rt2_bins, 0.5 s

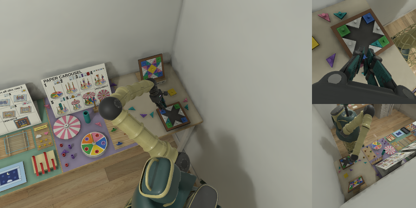R 345 -588 892, -49 -5 -87, -10 100 0, 10. Base. Camera 63 311 2452, 18 -49 -85, -87 -49 10

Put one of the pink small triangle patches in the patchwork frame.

0 46 149 119 128 129 117 255 128 128 128
